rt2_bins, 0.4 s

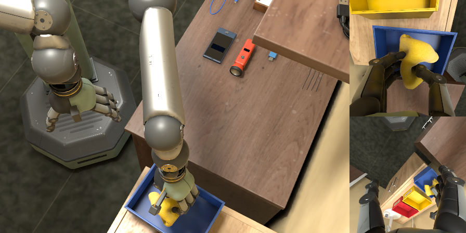R 550 104 1101, 0 0 -100, 0 100 0, 126, tips 0 -75 145, 23 74 147, 0 74 147, -23 74 147. L 746 260 924, 17 -1 -99, -75 -65 -12, 15, tips 0 15 144, 23 -13 146, 0 -18 147, -23 -14 146. Camera 975 189 1927, -40 12 -91, 30 96 0

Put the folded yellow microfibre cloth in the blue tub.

0 128 128 128 128 128 128 0 128 128 128 128 128 128 128 128 128 128 128 128 127 124 99 128 131 128 254 128 128 128 128 128 128 128 128 128 128 128 128
